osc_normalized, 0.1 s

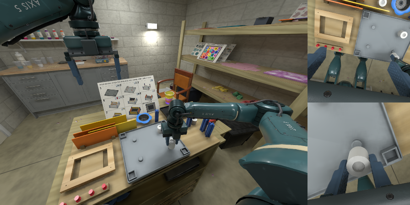R 378 -246 85, 0 0 -100, -24 -97 0, 37. L 494 0 416, 0 0 -100, 0 -100 0, 110. Base. Head -23 33. Camera 111 -35 536, 77 -33 -54, -39 -92 0

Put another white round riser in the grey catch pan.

[0.021, -0.005, -0.016, 0.000, 0.000, 0.000, 0.57, 0.000, 0.000, 0.000, 0.000, 0.000, 0.000, -1.00, 0.000, 0.000, 0.000, 0.000, 0.000]
